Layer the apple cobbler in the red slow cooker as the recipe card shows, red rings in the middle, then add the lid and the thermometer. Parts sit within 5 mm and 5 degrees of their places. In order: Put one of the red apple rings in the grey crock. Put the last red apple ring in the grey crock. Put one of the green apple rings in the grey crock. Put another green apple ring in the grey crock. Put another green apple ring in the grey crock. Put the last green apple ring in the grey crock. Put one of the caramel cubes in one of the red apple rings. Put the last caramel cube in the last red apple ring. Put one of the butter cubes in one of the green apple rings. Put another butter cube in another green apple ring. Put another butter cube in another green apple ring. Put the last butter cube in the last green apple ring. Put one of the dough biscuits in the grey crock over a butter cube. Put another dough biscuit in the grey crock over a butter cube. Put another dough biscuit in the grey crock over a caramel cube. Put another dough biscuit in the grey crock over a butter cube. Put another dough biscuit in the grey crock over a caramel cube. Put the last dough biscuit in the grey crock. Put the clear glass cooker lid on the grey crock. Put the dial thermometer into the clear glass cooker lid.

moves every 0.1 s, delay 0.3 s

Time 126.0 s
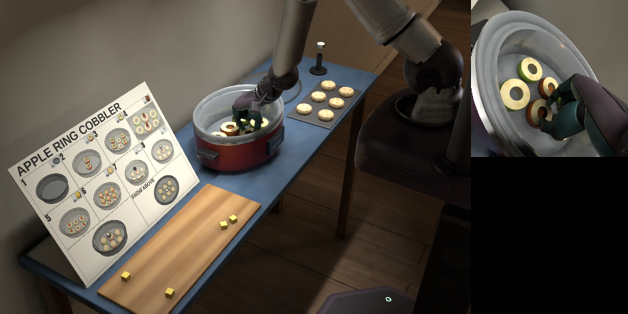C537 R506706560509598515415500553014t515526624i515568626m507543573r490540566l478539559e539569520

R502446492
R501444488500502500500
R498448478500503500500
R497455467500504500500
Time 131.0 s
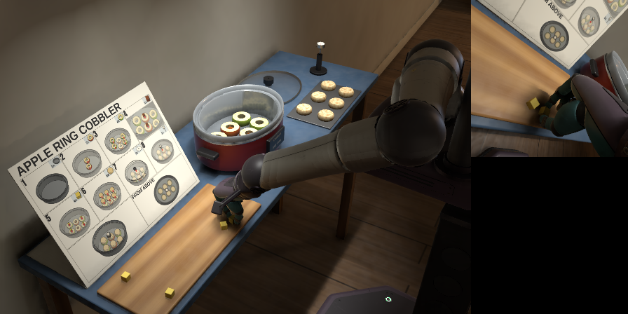C537 R495717481513598512433500574004t515532625i516559626m506544574r490540566l478539559e564612412

Rt501510497i501491497m501500497r500500497
Ri501492498m501500497r500500497l500500497
Rt501509498m500500497r500500497
R501498501m500500497r500500497l500500498
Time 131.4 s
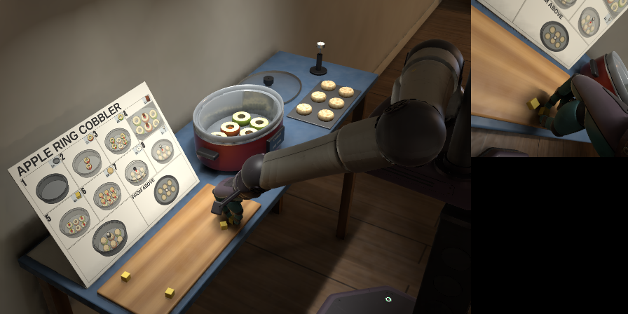C537 R495717481513598511433500574004t515532624i516557626m506544572r490540563l479539557e564612412

R501489501
R501478502m500500497r500501498l500501498
R501465503
R502456506
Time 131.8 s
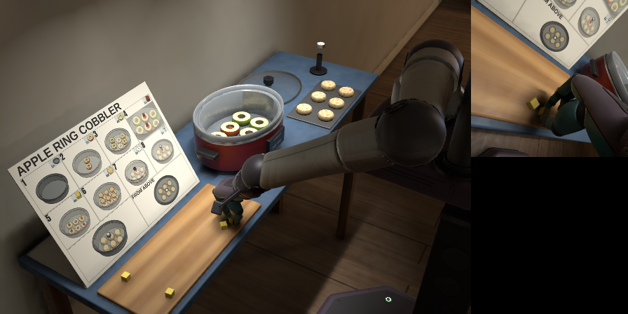C537 R495716481513598512433500574004t515532625i516558626m507544568r490540560l479540554e565612412

R503449510500499500500m500501498r499501499l500501499
R504445515500498500500
R505443521500497500500
R506444528500496500500
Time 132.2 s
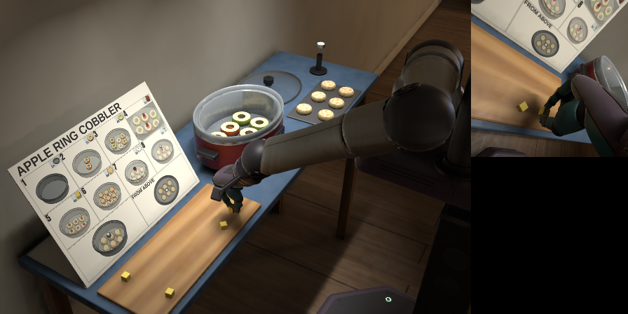C537 R495704482513598512433500574004t515532625i516558626m506544566r490541559l479541553e567602413

R508451537500496500500e499451525
R511460546500495500500e491451533
R512469554500495500500e483450543
R513476559500495500500e478448554
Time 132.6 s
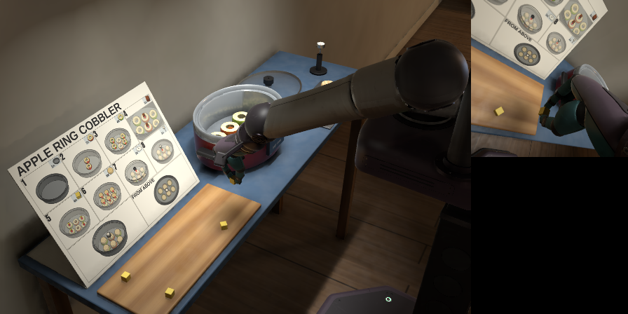C537 R497687489512599512430500571004t515532625i516558626m507545565r490542558l478541552e569586419

R513482561501495500500e475448563
R513486561501495500500e476450571
R513489561501495500500e479453578
R513490561500495500500e484458584
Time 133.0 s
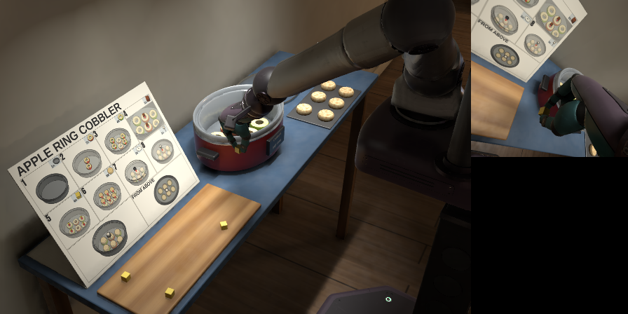C537 R500678506512599512426501567004t515532625i516558626m507545565r490542558l478541552e563570435

R513492562500495501500
R514494562500495501500
R514495562500496501500
R513497562500496501500
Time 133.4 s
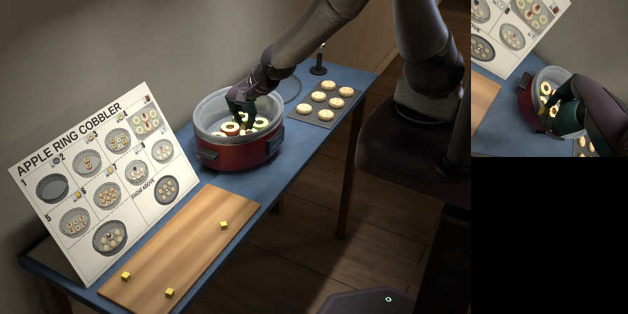C537 R504676525512598513423501563004t515532625i516558626m507545565r490542558l478541552e557556461

R512498562500496501500
R511500562500495501500
R512501562500495500500
R514503562500496501500
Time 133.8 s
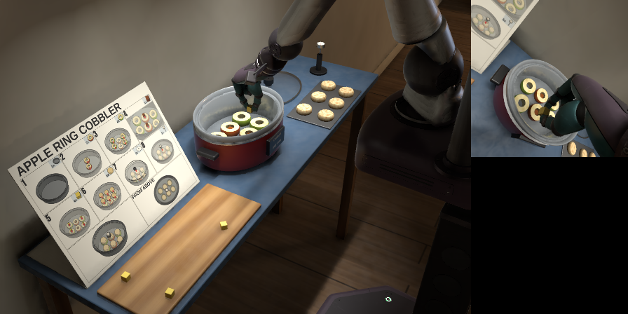C537 R507675544511598514420501559004t515532625i516558626m507545565r490542558l478541552e557549487

R515510559500496501500
R515519554500496501500
R512534539
R509547523e479531546
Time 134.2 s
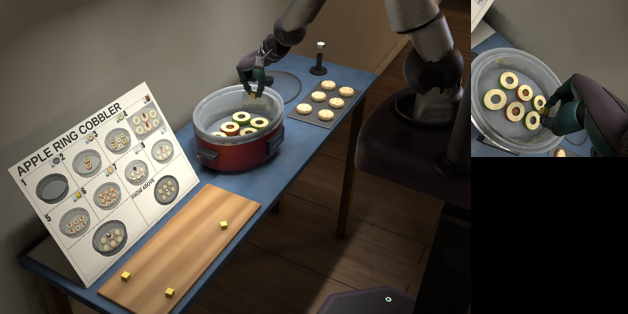C537 R511676563510598514417501555004t515532625i516558626m507545565r490542558l478541552e562549510

R505554509e469535534
R503552502e466536526
R502545500e471533521
R503536500e477528517
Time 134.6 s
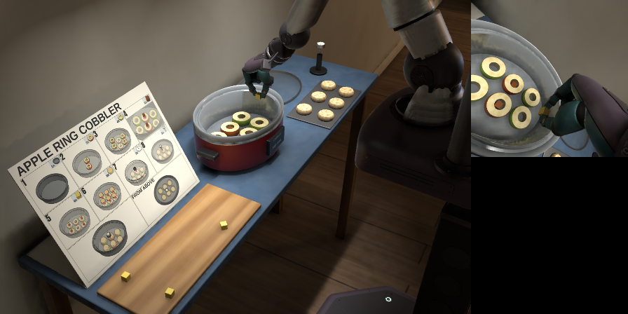C537 R514689573510599514415501553004t515532625i516558626m507545565r490542558l478541552e558557527

R502524500e485519511
Re492511506
hold
hold
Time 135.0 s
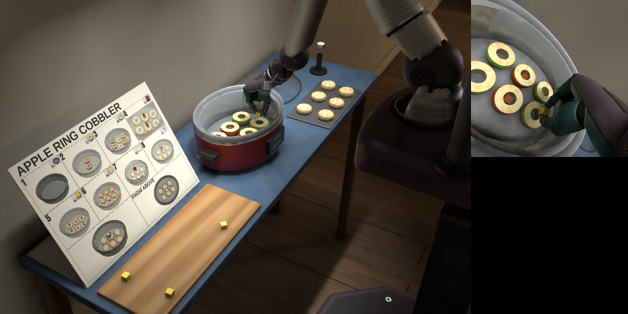C537 R514702573509599514415501553004t515532625i516558626m507545565r490542558l478541552e551566533

hold
R501500500
R501501501
R501503501
R501504501
R501505501
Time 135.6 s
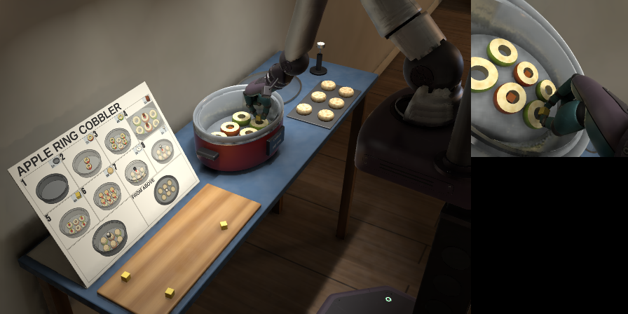C537 R514703573509599514415500553004t515532625i516558626m507545565r490542558l478541552e550567533

R502505500
R502504500
R502504500
R501503500
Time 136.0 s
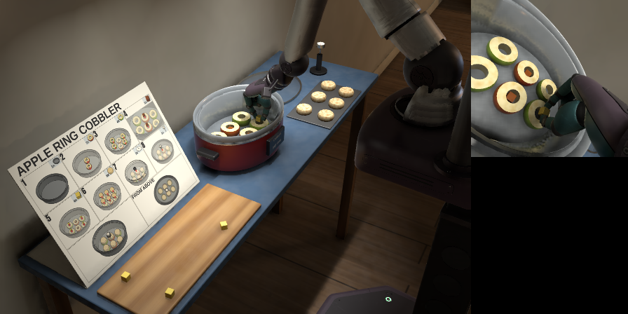C537 R514704574509599514415500553004t515532625i516558626m507545565r490542558l478541552e549569534

R501503500
R501503500
R501499500
Rt502509498r500501499
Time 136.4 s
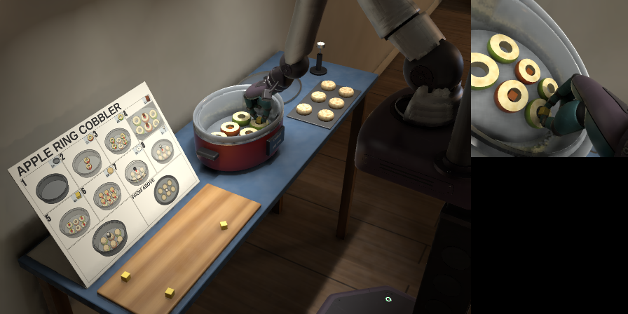C537 R514706574509599514415500553004t515532625i516558626m507545565r490542558l478541552e548570535

hold
hold
hold
hold
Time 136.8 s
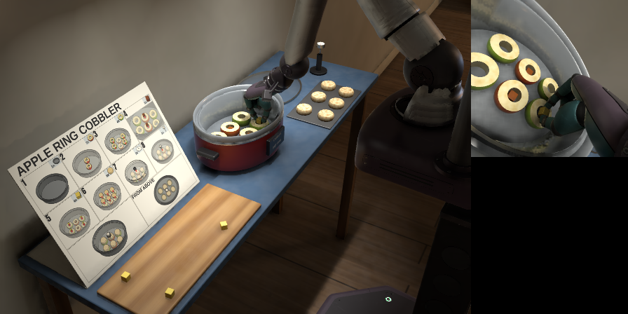C537 R514706574509599514415500553004t515532625i516558626m507545565r490542558l478541552e549570535

Rt501508498i501493498
Rt501504499i501497499
Rt500499500i500501500
Rt500497500i500502500
Rt500495500i499504500
Rt500492499i499510499m500499503r500500502l500499502
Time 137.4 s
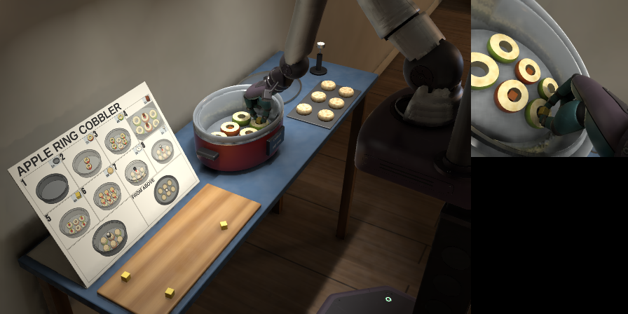C537 R514706574509599514415500553005t516532625i516559626m507545565r490542557l478541552e549569535

Rt500495499i499508499m500498504r500500504l500499504
Rt500499500m500500503r500500504
Ri500501500m500498504r500498506l500500503
Rm500499504r500498504
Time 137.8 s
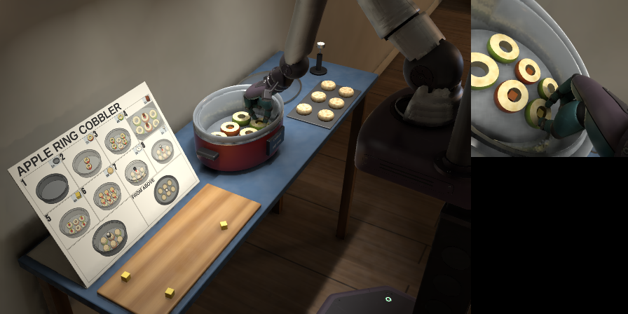C537 R514706574509599514415500553016t515525624i515567625m507544567r490542559l478540554e549569535

Rr500499503l500500502
Ri500499500m500500502
Rm500501502r500500501
hold
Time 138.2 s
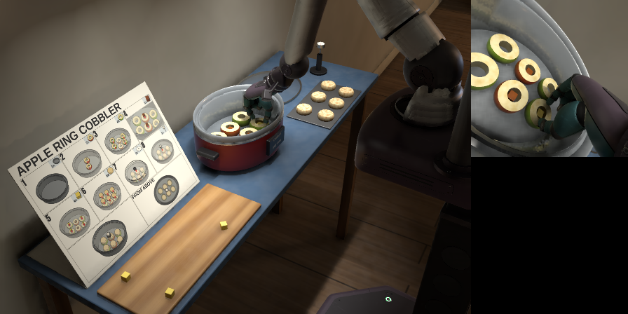C537 R514706574509599514415500553014t515526625i515568625m507542572r490541565l478540558e549570535

Rl501499501
hold
R501492499
R501482498
R500467496501499500500
R500454495501498500500
R498445490501496500500
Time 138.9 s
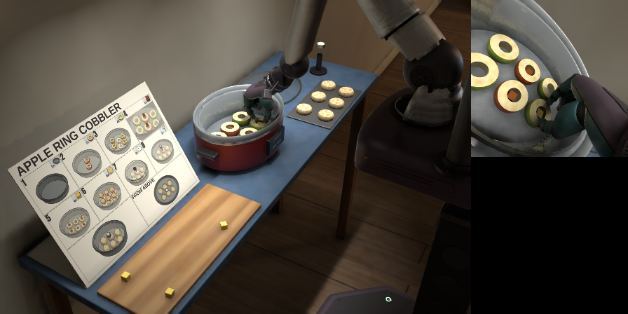C537 R514704574509599514415500553015t515526625i515568625m507543574r490540566l479539559e549568534

R497441485500494500500
R495447472500491499500
R493457459501488499500
R490470446502486499500
